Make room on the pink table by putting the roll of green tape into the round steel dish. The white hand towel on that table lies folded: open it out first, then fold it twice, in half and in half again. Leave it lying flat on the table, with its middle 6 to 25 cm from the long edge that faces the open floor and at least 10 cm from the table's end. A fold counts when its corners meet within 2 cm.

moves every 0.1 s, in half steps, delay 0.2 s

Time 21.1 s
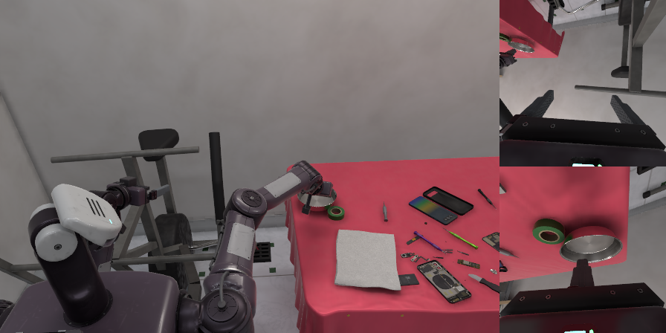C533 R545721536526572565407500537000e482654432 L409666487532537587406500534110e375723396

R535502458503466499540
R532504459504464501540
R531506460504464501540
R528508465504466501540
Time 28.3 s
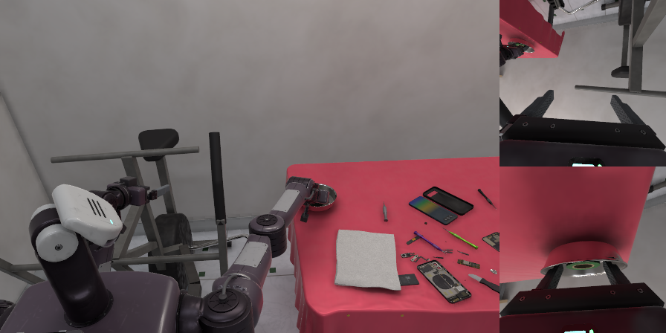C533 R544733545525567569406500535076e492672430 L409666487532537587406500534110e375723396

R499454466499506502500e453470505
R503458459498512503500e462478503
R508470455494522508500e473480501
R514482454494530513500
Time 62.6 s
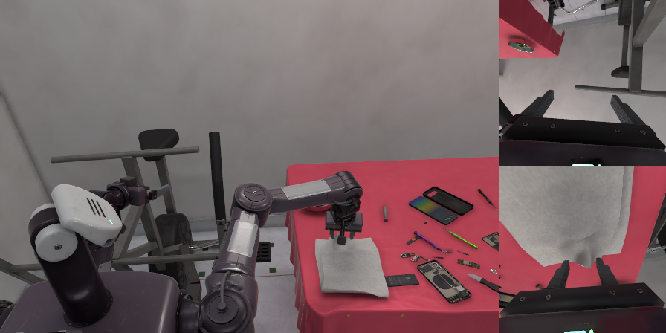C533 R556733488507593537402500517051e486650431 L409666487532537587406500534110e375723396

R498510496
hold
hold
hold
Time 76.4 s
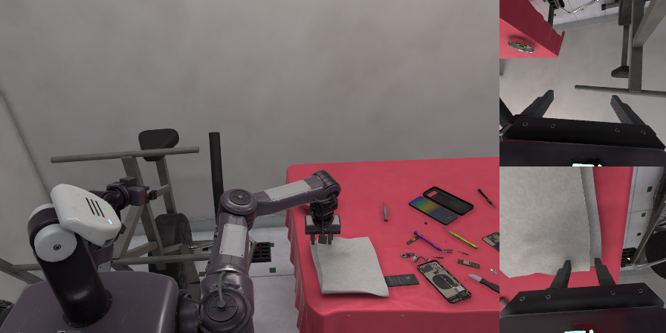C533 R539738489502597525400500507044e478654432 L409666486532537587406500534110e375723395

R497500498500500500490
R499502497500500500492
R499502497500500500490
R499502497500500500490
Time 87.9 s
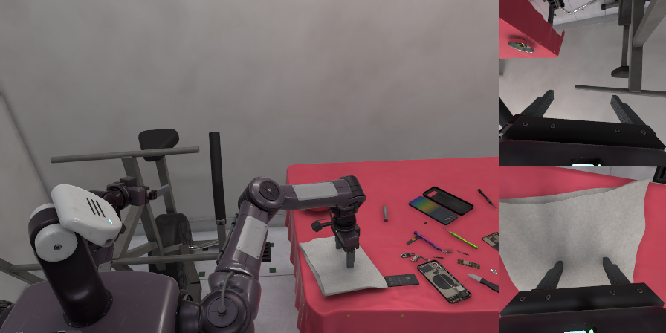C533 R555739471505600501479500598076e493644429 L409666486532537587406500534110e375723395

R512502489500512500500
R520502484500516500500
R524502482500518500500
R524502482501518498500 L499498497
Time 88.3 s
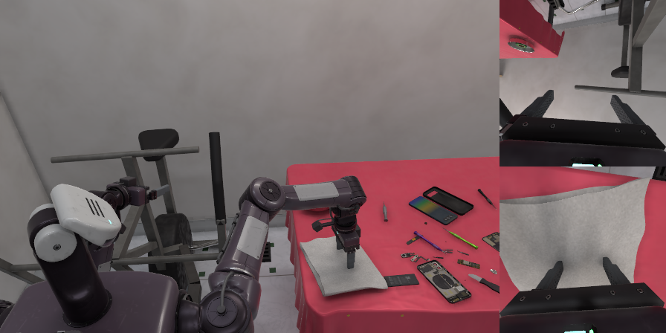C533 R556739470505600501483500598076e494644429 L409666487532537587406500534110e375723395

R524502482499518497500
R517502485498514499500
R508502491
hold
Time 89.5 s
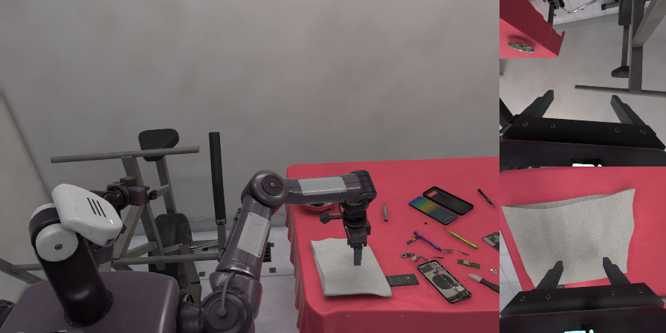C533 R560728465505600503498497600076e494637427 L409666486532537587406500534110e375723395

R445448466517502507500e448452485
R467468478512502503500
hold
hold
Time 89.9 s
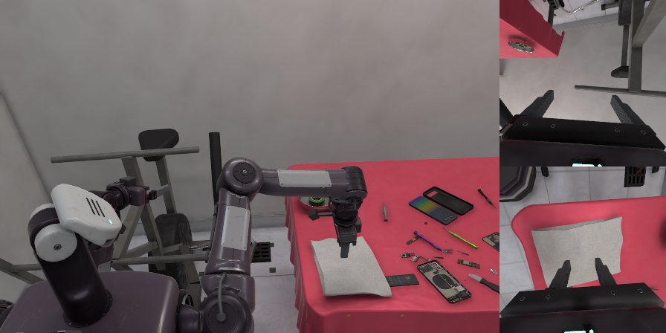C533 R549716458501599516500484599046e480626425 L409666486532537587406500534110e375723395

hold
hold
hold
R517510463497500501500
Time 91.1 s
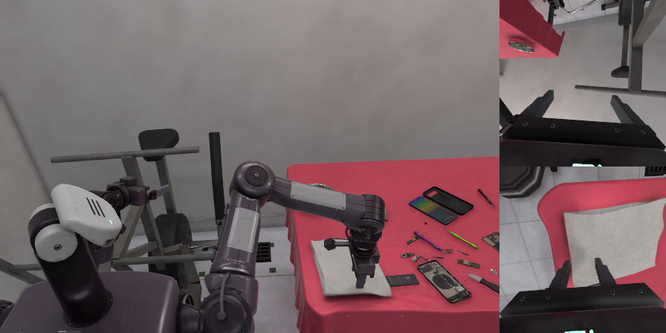C533 R558729437500599514501486599046e489631426 L409666486532537587406500534110e375723395

R499520494
R498516499
R498516499
hold
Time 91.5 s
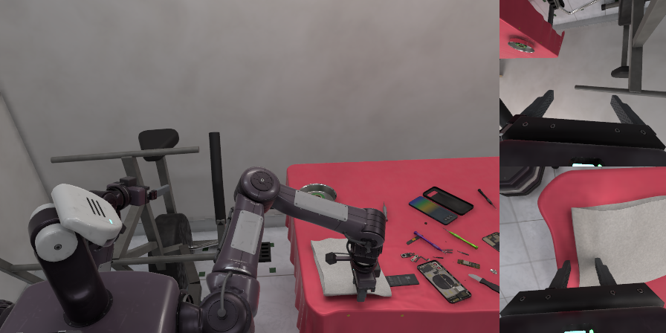C533 R558737434500599514501486599046e491636427 L409666487532537587406500534110e375723395

R498500499
hold
hold
R499500502
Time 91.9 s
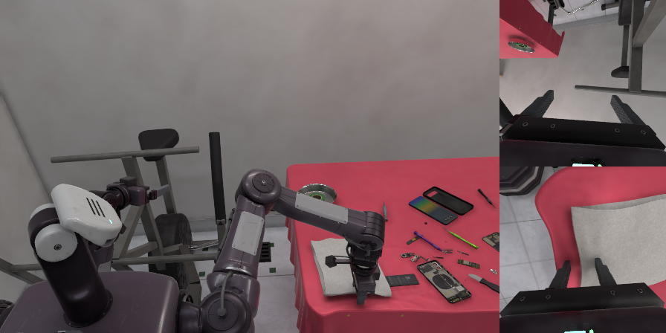C533 R558739435500599514501486599046e491637427 L409666486532537587406500534110e375723395

R499500509
R498500511
hold
R500500500
R500502500
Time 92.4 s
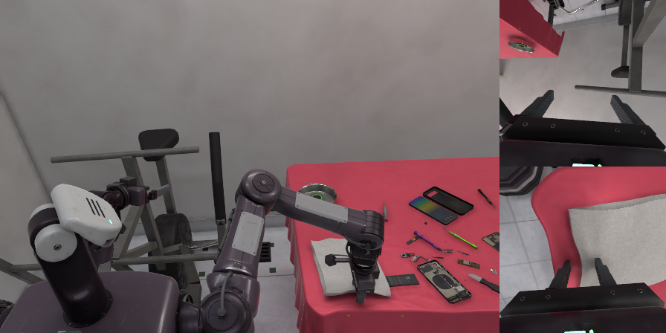C533 R558739436500599514501486599046e491638427 L409666486532537587406500534110e375723395

R498502499500502500460
R498502499500502500460
R498502499500500500460
hold
R499502497500500500461
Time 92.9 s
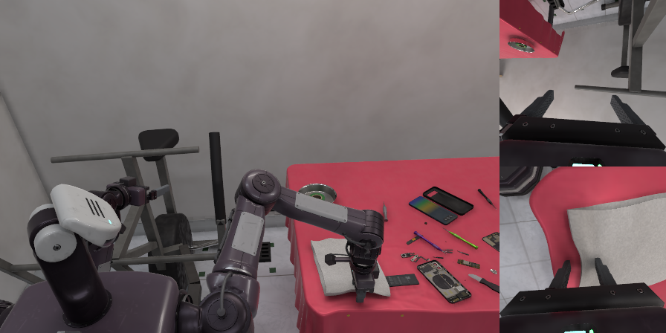C533 R558740436500599514502486599046e491638427 L409666486532537587406500534110e375723395

hold
hold
R498506499
hold
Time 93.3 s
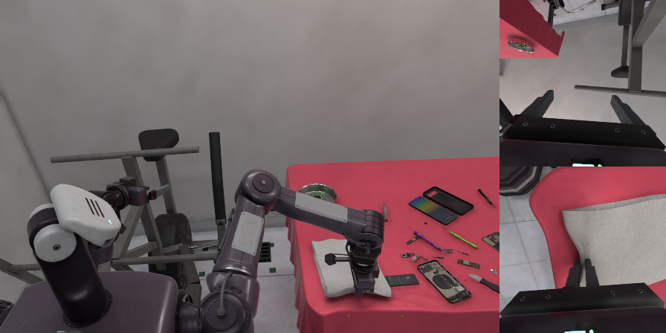C533 R558739436501599514502486599008e491638427 L409666486532537587406500534110e375723395

hold
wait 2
R499492490
R499486480
R496490466
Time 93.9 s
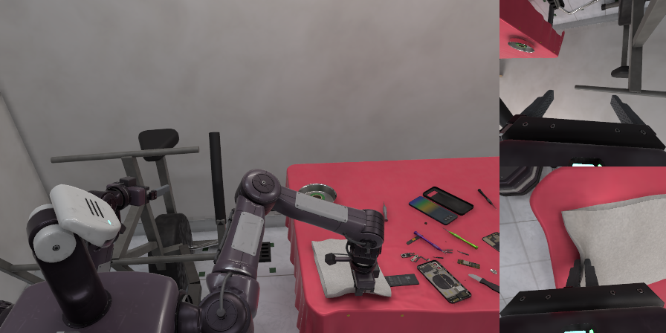C533 R558739436500599514502486599007e491638427 L409666486532537587406500534110e375723395

R498490460
R498476474498500499500
R497458498
R496446521500500500500
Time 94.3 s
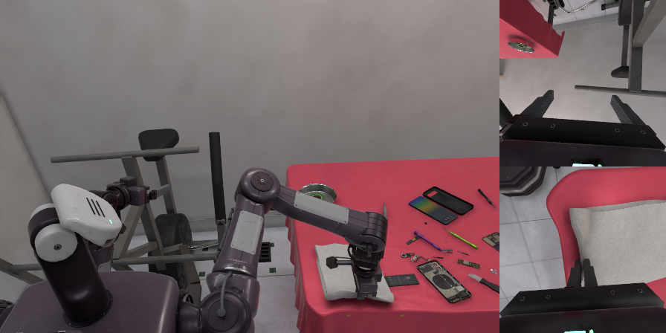C533 R558736430500599514502486599005e491636427 L409666486532537587406500534110e375723395

R496442536503500499500
R495444547504500501500
R495448559504498501500e498460482
R495458566504498501500e504458479
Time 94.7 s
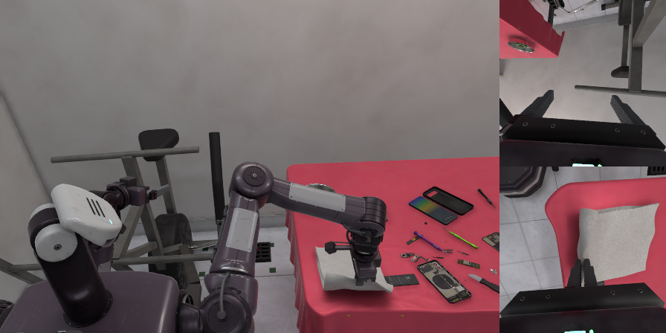C533 R557725436501599515501485599005e488631426 L409666487532537587406500534110e375723395

R491470571507498500500e504474486
R490484577507496500500
R491492575507496500500
R494496546
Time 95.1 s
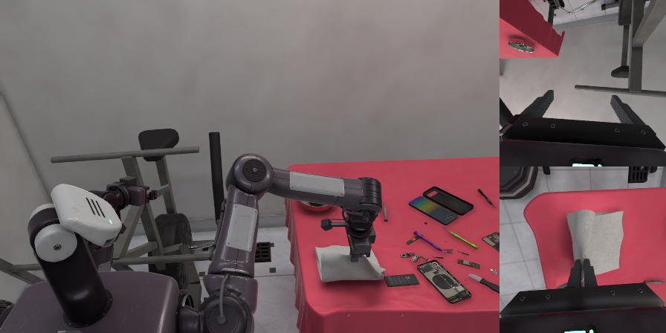C533 R556717451500598518500482598005e488624422 L409666486532537587406500534110e375723395

hold
R498496499
hold
hold
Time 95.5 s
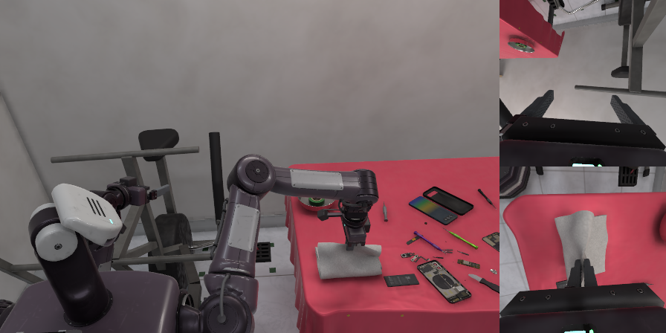C533 R555717460500598520499480598005e488624423 L409666487532537587406500534110e375723395

hold
hold
hold
hold
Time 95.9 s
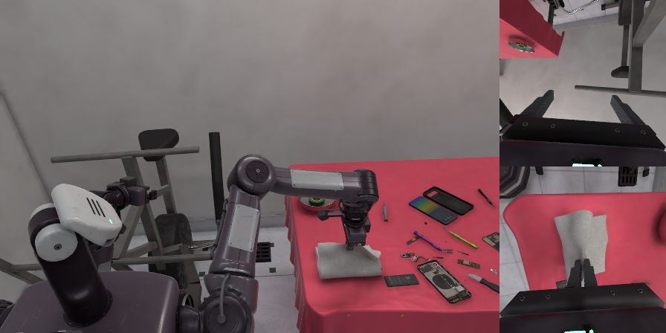C533 R556717460500598520499480598005e489624423 L409666487532537587406500534110e375723395

hold
hold
hold
hold
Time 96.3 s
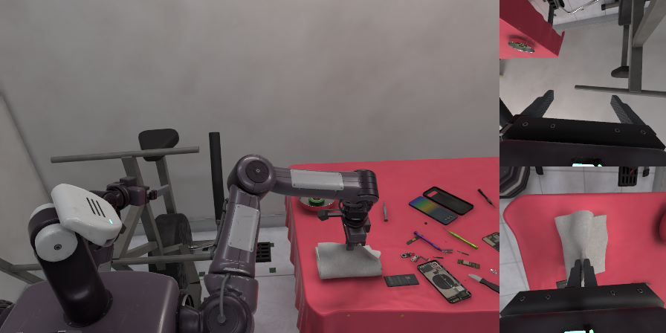C533 R556717460500598520499480598005e488624423 L409666487532537587406500534110e375723395

hold
hold
hold
hold
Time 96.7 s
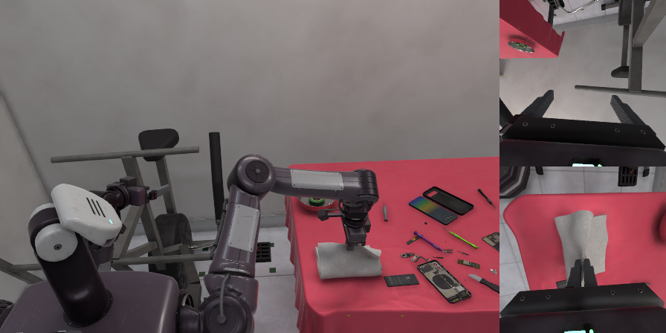C533 R556717460500598520499480598005e488624423 L409666487532537587406500534110e375723395

hold
hold
hold
hold
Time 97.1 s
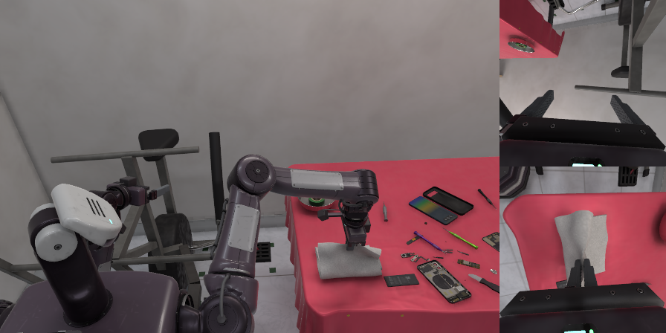C533 R556717460500598520499480598005e488624423 L409666487532537587406500534110e375723395

R498502503
R498518525498502499500
R499534545496504499500
R499542552496504499500
R500540548498504499500
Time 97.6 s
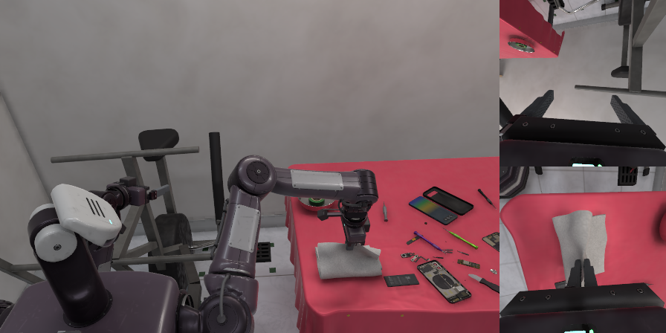C533 R555718462500598520499480598005e489626423 L409666486532537587406500534110e375723395

R498532532
R497526519
R498522511
R499522509500500500500
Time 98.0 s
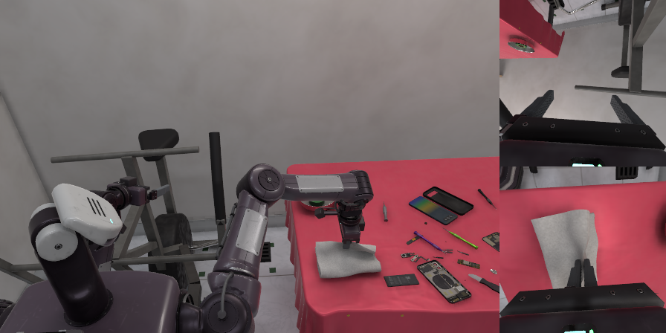C533 R556728472501599517502483599005e493633425 L409666487532537587406500534110e375723395

R500524507
R498522506
R498512503
hold
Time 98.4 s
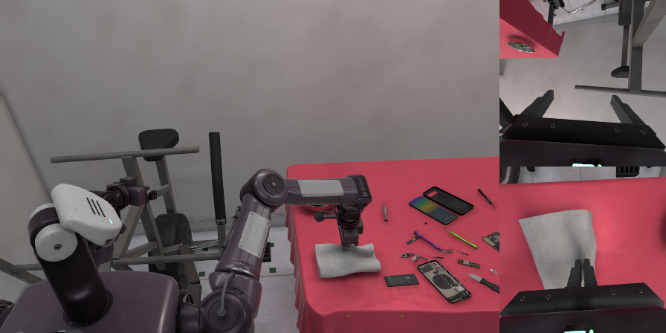C533 R556733475501599517502483599005e495637426 L409666486532537587406500534110e375723395

hold
hold
R498496499e509496497
R499492502
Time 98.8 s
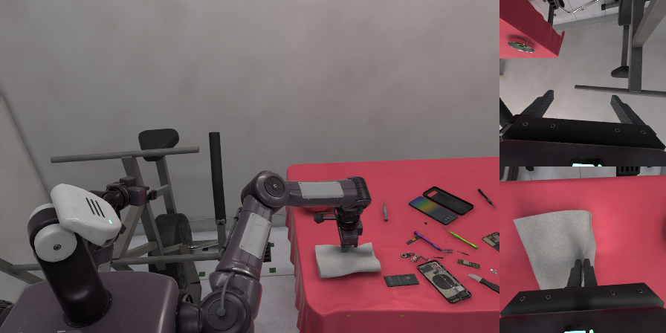C533 R556735475501599517502483599005e496639427 L409666486532537587406500534110e375723395

R499494504
R498502506500500500526
hold
R497500501
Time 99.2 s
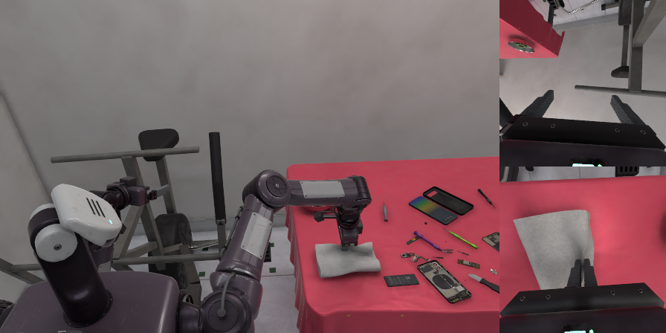C533 R556734476501599517502483599005e496637426 L409666486532537587406500534110e375723395

hold
hold
hold
hold
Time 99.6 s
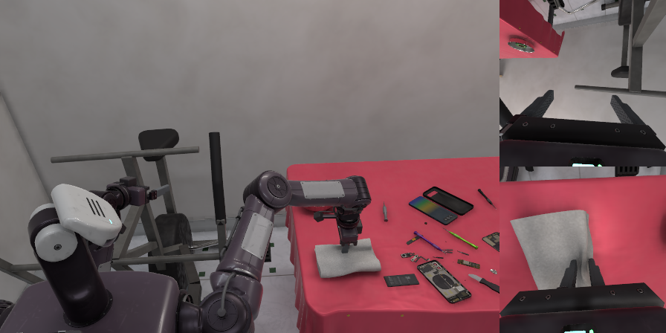C533 R556735477500599517502483599029e497638426 L409666487532537587406500534110e375723395

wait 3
R498470499
R495442497500500500514
R486432488
R477434477500500500540
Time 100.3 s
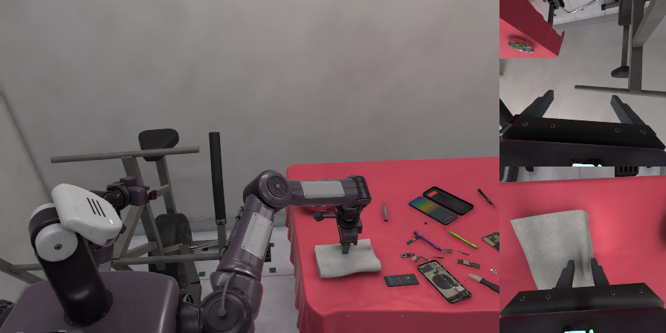C533 R556732477500599517502483599031e497637426 L409666487532537587406500534110e375723395

R460438466500500500540
R448440456500500500540
R443442453500500500540
R447446453500500500530e440458482
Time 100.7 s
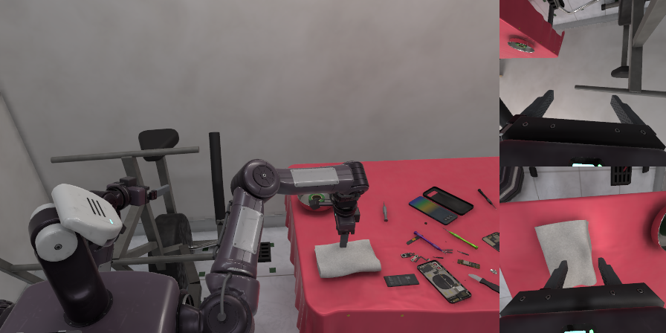C533 R551718473501599517502483599065e488627424 L409666486532537587406500534110e375723395

R467466471
R489488488
hold
hold
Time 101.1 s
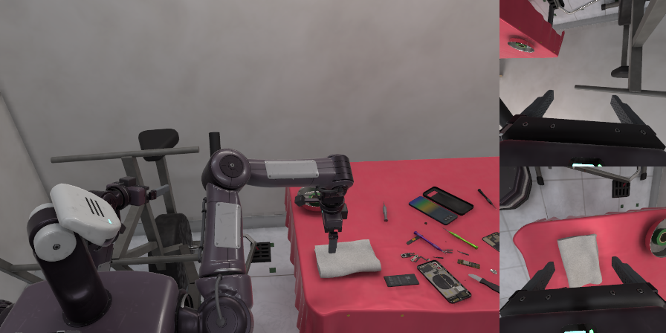C533 R540708464501598518502482598110e475619421 L409666486532537587406500534110e375723395

R497498498
hold
hold
R496498499
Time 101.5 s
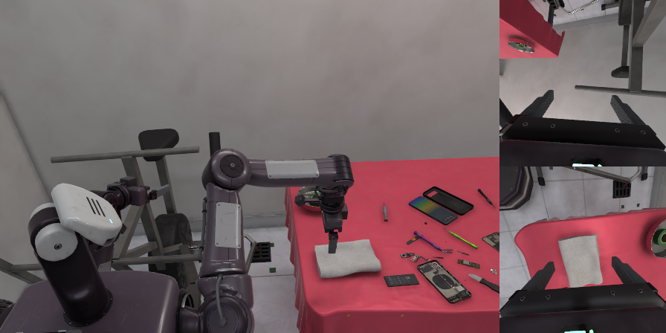C533 R541708464500599517502483598110e475619421 L409666487532537587406500534110e375723395

hold
hold
hold
R528500494502486494500
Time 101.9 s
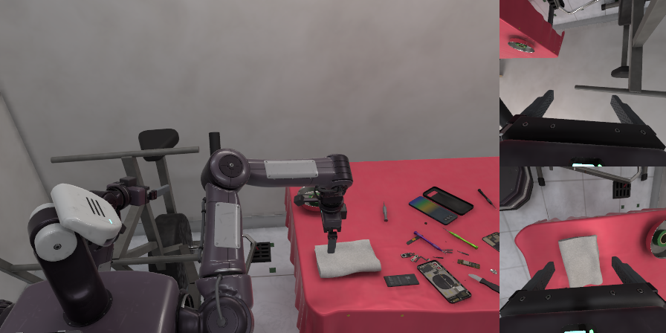C533 R540708464500599517502483598110e475619421 L409666487532537587406500534110e375723395

R558502493503472488500
R572504492504468486500
R570502491505468484500
R568500492505468484500
